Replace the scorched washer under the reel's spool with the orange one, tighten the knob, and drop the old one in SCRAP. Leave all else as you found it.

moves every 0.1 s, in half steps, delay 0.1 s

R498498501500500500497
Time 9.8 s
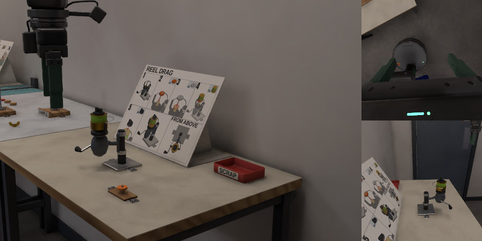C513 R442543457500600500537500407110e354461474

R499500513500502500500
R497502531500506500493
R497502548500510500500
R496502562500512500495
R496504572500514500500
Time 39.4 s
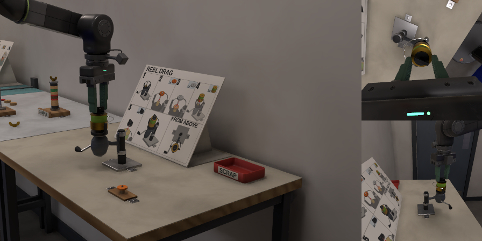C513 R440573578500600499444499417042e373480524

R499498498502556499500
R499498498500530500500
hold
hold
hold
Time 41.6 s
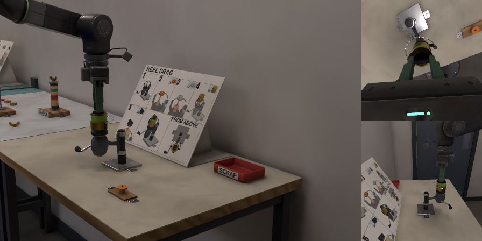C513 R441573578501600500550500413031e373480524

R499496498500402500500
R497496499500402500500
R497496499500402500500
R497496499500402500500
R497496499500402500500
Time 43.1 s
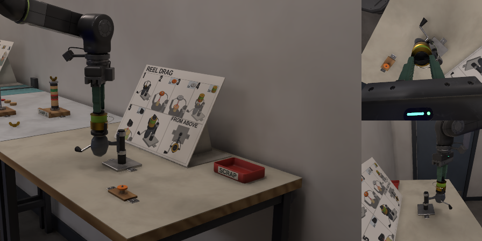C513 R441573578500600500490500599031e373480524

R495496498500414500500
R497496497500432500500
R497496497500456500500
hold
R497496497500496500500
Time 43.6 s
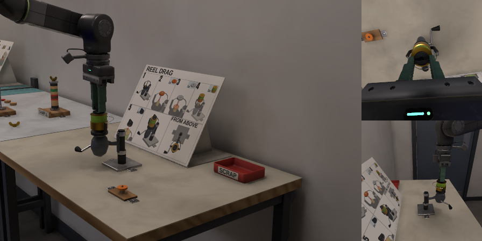C513 R441573578500600500441500581031e373480524

hold
hold
hold
R497498497500502500515
R497498497500502500511
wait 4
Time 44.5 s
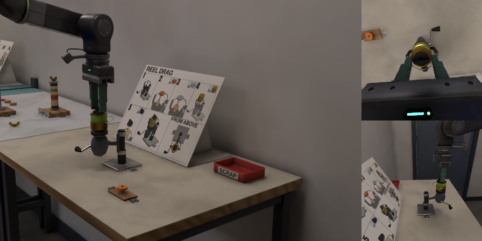C513 R440573578500600500441500581042e373480524

R499500498500504500500
R499500496500520500500
R499498496500540500500
R499498498500566500500
R499498498500588500500
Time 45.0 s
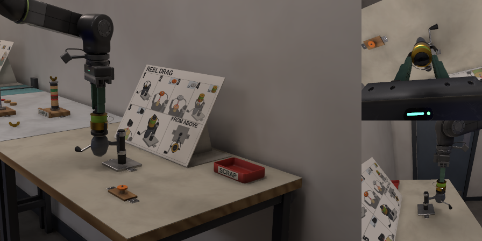C513 R440573578499600500467500594042e373480524

R497498499500596500500
R497498497500598500500
R499498496500598500500
R499498498500598500500
R499498498499598498500
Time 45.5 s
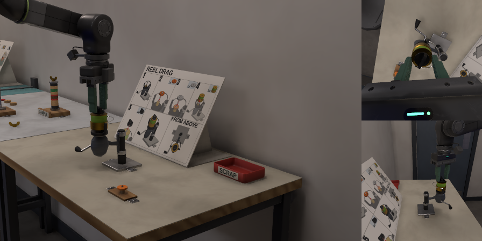C513 R440573578500600500553500584042e373480524

R499498498499598498500
R499498498500598500500
R499498498500598500500
R499498496500598500500
R497498497500596500500
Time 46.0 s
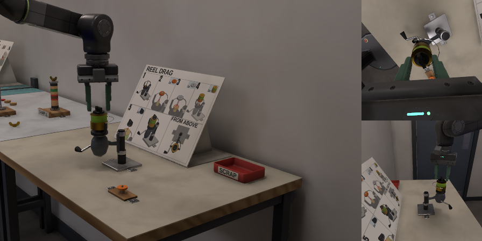C513 R441573578500600500600500510042e373480524

R499498496502596499500
R499498498500598500500
R499498496500598500500
R499498498500598500500
R499498496500598500500
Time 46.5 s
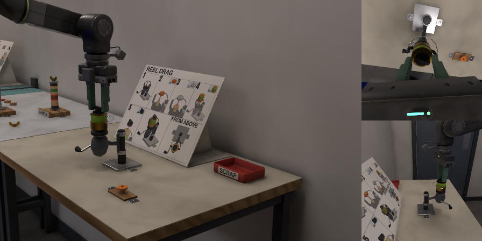C513 R441573578500600500569499428042e373480524

R499498498500598500500
R499500498502598499500
R499498498502598499500
R499498496500598500500
R499498496500598500500
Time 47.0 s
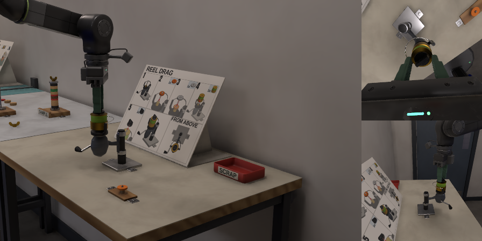C513 R441573578500600500486500401042e373480524

R497498499500596500500
R497498499500594500500
R499498498500578500500
R499498496500556500500
R499498496502530499500
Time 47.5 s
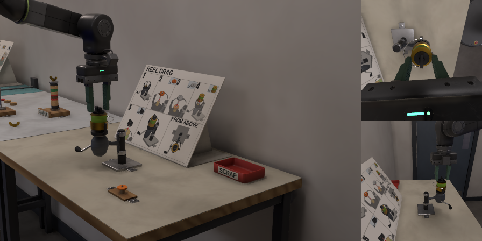C513 R440573578500600499422499438042e373480524

hold
hold
R499498498500500500460
R499498498500500500460
R499498498500500500460
R499498498500500500460
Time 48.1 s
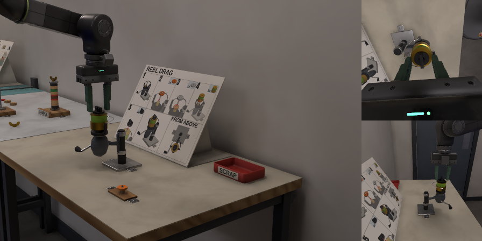C513 R440573578500600500419500441029e373480524

hold
hold
R499498496500496500500
R499498496500480500500
R499498496500458500500
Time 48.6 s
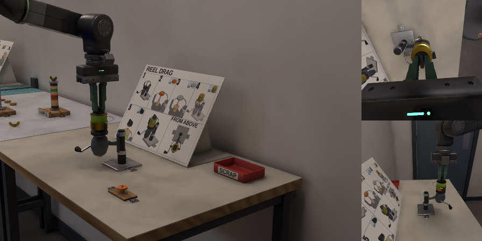C513 R440573578500600500423500437012e373480524

R499498496500432500500
R499498498500412500500
R499498498500404500500
R499498498500402500500
R499496498500402500500
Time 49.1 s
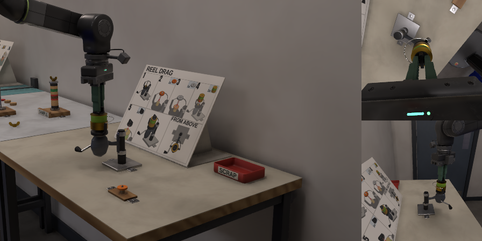C513 R441573578500600500489500401012e373480524

R499496498500402500500
R499496498500402500500
R499496498500402500500
R499496498500402500500
R497496499500402500500
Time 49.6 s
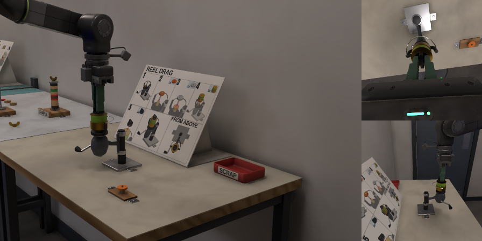C513 R441573578500600500572500430012e373480524

R497496499500402500500
R497494499500402500500
R497494499500402500500
R497494499500402500500
R497494499500402500500
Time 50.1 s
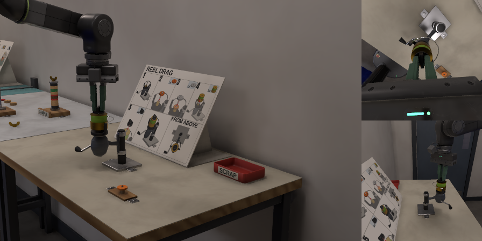C513 R441573578500600500599500513012e373480524

R497494499502402499500
R497494499502402499500
R497494499500402500500
R497494499500402500500
R496494500500402500500
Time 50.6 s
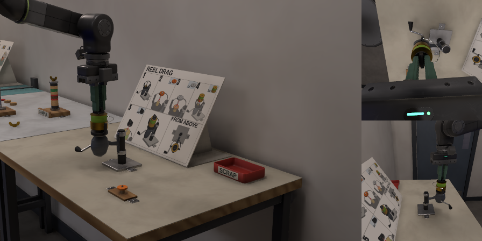C513 R441573578500600500551500586012e373480524

R496492500500402500500
R497492499500402500500
R497492499501402502500
R497492497501406502500
R497492497500422500500
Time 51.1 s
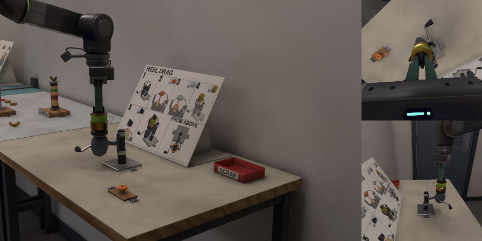C513 R441573578500600500464500593012e373480524

R497492497500444500500
R497492497500470500500
hold
hold
R497494497
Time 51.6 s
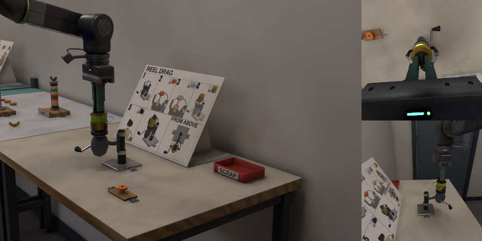C513 R441573578500600500441500581012e373480524

R497496497500500500530
R497498497
hold
hold
hold
hold
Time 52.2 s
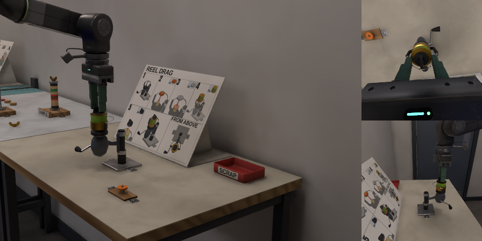C513 R440573578500600500441500581042e373480524

R499498498500504500500
R499498498500520500500
R499498498500542500500
R499498496502568499500
R499498496502588499500
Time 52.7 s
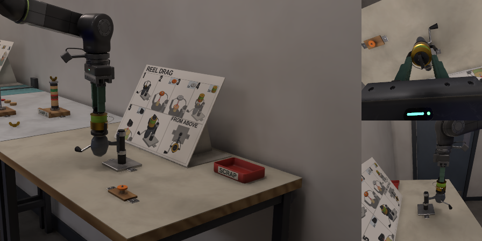C513 R440573578500600500467500594042e373480524

R497498497500596500500
R497498499500598500500
R499498498500598500500
R499498496500598500500
R499498496500598500500
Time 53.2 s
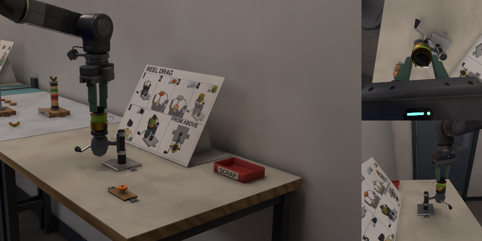C513 R440573578500600500554500584042e373480524

R499498498500596500500
R499498498500596500500
R499498498500598500500
R499498496500598500500
R499498496500598500500
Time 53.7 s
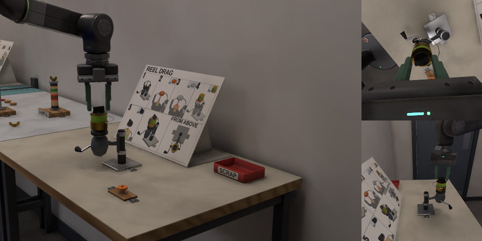C513 R441573578500600500599500510042e373480524

R499498496500598500500
R499498498500598500500
R499498498500598500500
R497498499500598500500
R497498497500598500500
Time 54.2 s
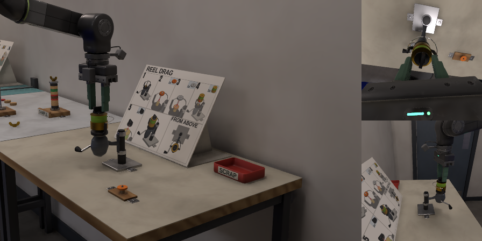C513 R441573578500600500569500428042e373480524

R499498496502598499500
R499498496502596499500
R499498498500596500500
R499498498500598500500
R499498498500598500500
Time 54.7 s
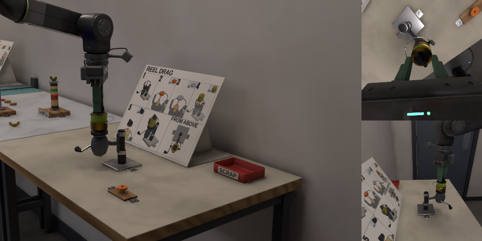C513 R441573578500600500486500401042e373480524

R499498496500598500500
R499498498500594500500
R499498498500578500500
R499498498500556500500
R497498497500530500500
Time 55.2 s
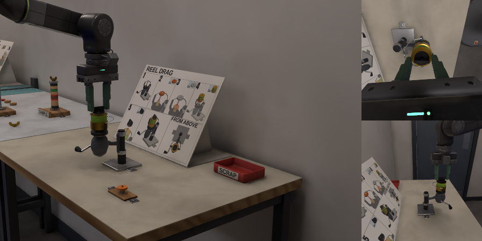C513 R440573578500600499422499438042e373480524

hold
hold
hold
R499498498500500500460
R499498498500500500460
R499498498502500499460
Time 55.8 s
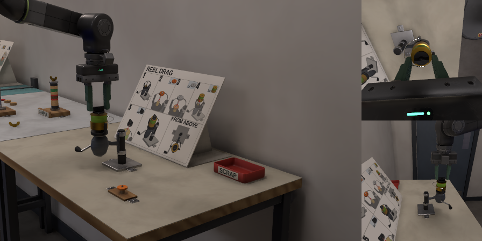C513 R440573578499600499419499441035e373480524

R499498496502500499464
hold
hold
R499498496500490500500
R499498496500470500500
R499498496500444500500
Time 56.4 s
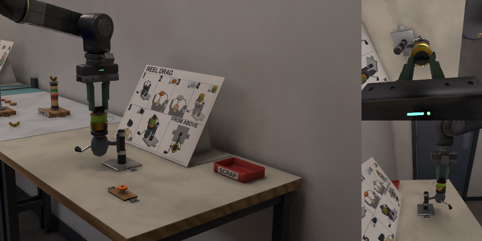C513 R440573578499600500421499439031e373480524

R499498496500422500500
R499498496500408500500
R499498496500402500500
R499498498500402500500
R499496498500402500500
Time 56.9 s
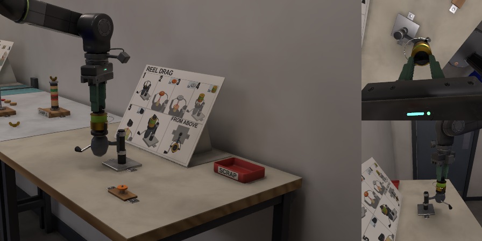C513 R440573578500600499489499401031e373480524

R499496498502402499500
R499496498502402499500
R499496498500402500500
R499496498500402500500
R500496500500402500500
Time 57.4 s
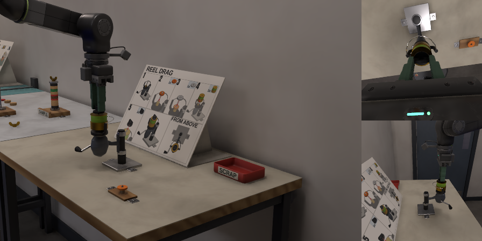C513 R441573578500600499571499430031e373480524

R499496498500402500500
R497498499502402499500
R497498499502402499500
R497498499500402500500
R497498499500404500500
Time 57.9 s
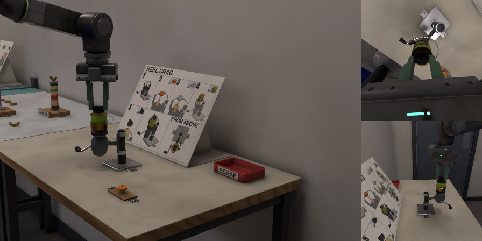C513 R441572578501600500599499513031e373480524

R497498499501404502500
R497496499501402502500
R497498499500402500500
R497498499500402500500
R497498499500402500500
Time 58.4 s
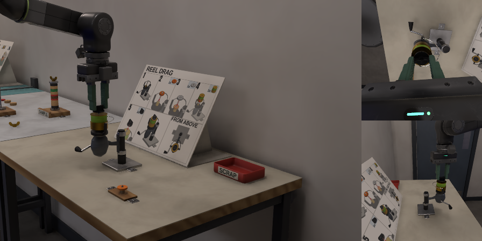C513 R441572578500600500551500586031e373480524

R497498499500402500500
R497498497500402500500
R497498497501402502500
R497496499501414502500
R497496497501432502500
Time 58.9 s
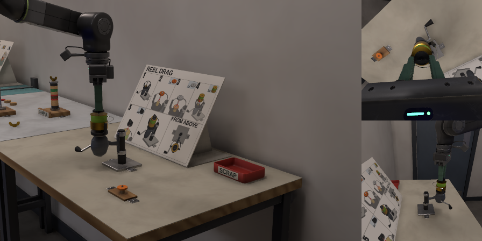C513 R440572578500600500464500593031e373480524

R497498497500456500500
hold
hold
R497498497501500502500
hold
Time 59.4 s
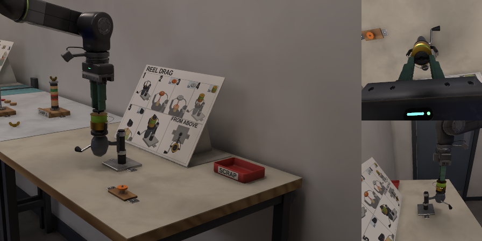C513 R440572578500600500441500581031e373480524

hold
R497492497
R497482497
R497474497
R499470496500504500500
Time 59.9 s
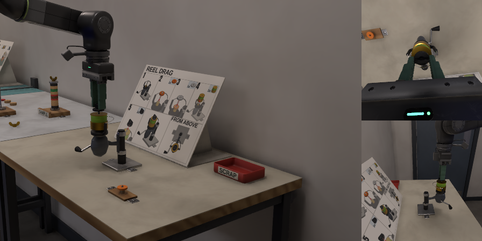C513 R440570578499600500441500580031e372479523

R507470495500512500500
R513470490500520500500
R526472484500524500500
R538474477500526500500
R550480470500528500500
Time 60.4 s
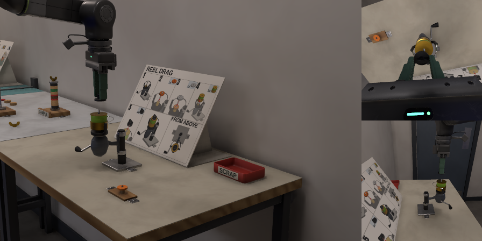C513 R444562576499600500453500588031e374479521

R558486467500530500500
R565492464500532500500
R571498462499532498500
R574506458499534498500
R574514458502534499500
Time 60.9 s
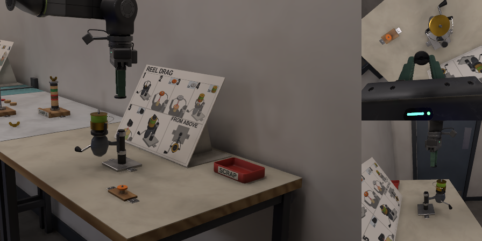C513 R462560568499600500480500598031e385485520

R576524458502534499500
R576532459499534498500
R573544461499536498500
R567552463500536500500
R560560466500534500500
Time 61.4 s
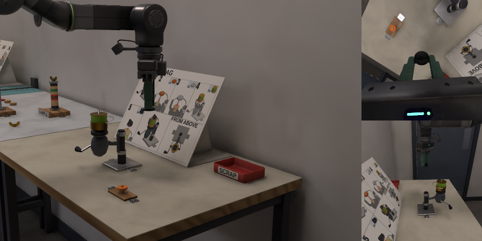C513 R482569557500600500513500599031e400497520

R553566471499534498500
R546572474499536498500
R536576477500534500500
R529578482502534499500
R521576488501532497500
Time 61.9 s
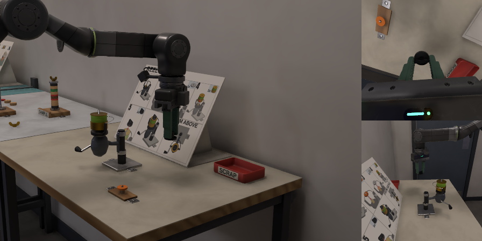C513 R495588551499600500544500590031e411510520

R515570490499532498500
R510566492500530500500
R507560495500528500500
R502554495500528500500
R501546497499526498500
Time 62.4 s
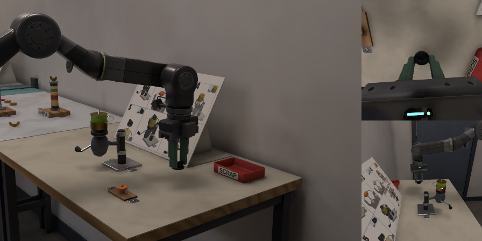C513 R499607549500600500567500574031e416519521

R499536498499522498500
R498526501500514500500
R499520498
R499514498
R499508498
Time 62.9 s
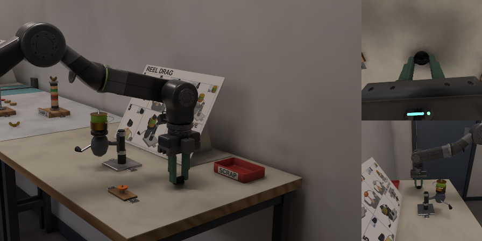C513 R499616549500600500577500564031e417522522

R497504499
hold
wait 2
R497498499500500500514
R497498499500500500511
hold
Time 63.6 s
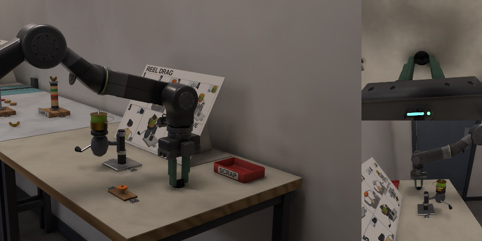C513 R499617549500600500577500564031e417522522

hold
hold
hold
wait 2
R499482498
R497466499502500499503
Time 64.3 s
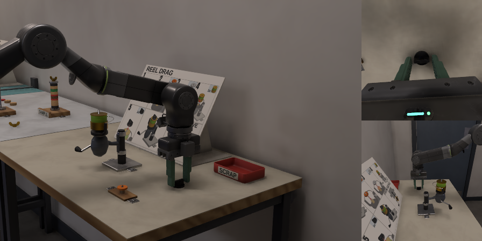C513 R499617549500600500577500564042e417522522

R496452500
R494444500500500500504
R491436504
R490430506
R483424507
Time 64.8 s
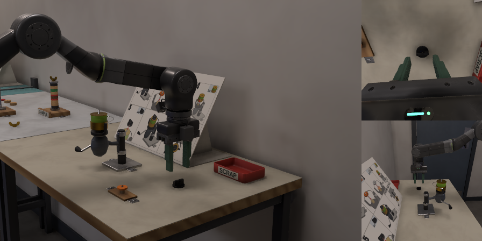C513 R498604549500600500577500564046e415516521

R478420509500500500503
R468418512
R460418518
R451420523
R444424526500500500503
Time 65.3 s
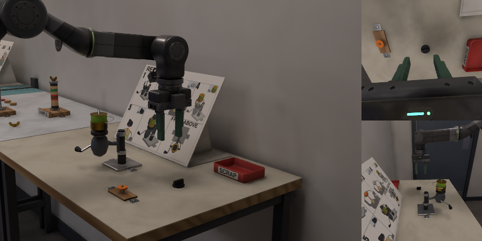C513 R490581553500600500577500564049e404501520

R435430532
R430438536
R425448540
R421458539500500500503
R418470538
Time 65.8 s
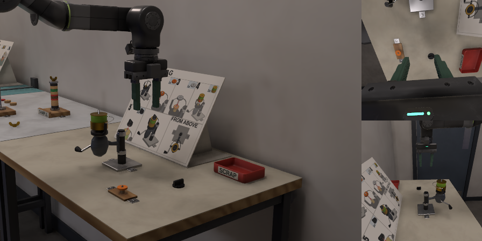C513 R472565562500600500577499564055e389488520

R418480538
R420492538
R424500536
R431510533
R438520528
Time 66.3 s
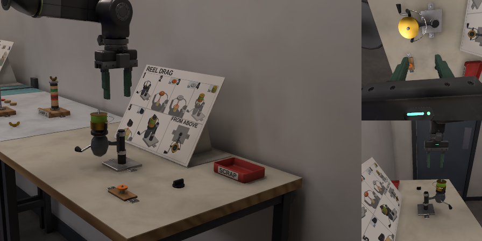C513 R452562573501600500577499564055e376480521

R449530522
R462534517
R476534509
R486532503
R494520500
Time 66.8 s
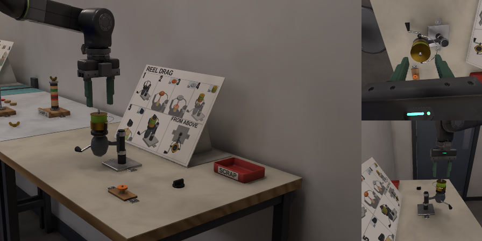C513 R441571578501600500577500564055e373480524

hold
hold
hold
R499502498
R499508498
R499516496
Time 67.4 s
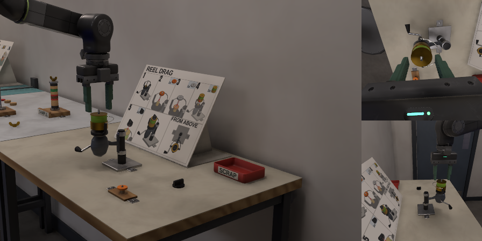C513 R441573578500600500577500564055e373480524

R499518496
R499520496
R499520496
R497520497
R497518499
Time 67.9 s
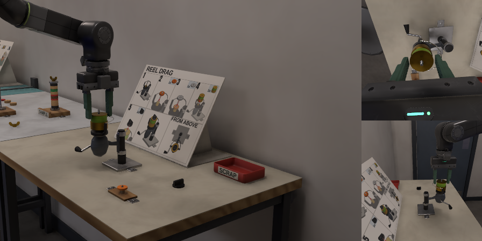C513 R441579578500600500577500564055e375482525

R499514498
R499512498
hold
hold
R499498496500500500493
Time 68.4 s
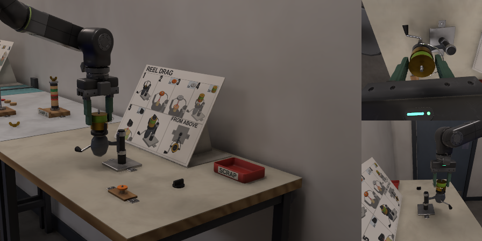C513 R441582578500600500577500564055e375483526

hold
hold
R499498498500500500493
hold
hold
